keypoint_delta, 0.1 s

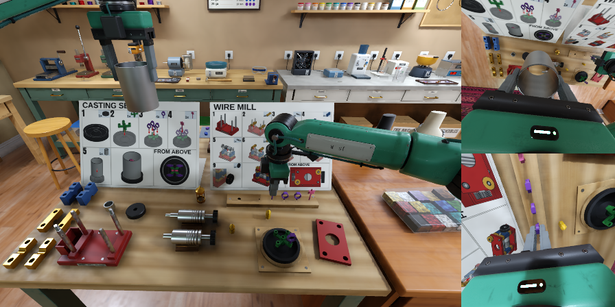R 132 449 468, 0 100 -1, -3 -1 -100, 8. L -219 112 492, 0 100 1, 100 0 -9, 76. Base. Camera 1366, 0 56 83, 100 0 0

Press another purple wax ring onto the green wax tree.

R496477464501500491501500506 L500498499490501501510501499 B500500500
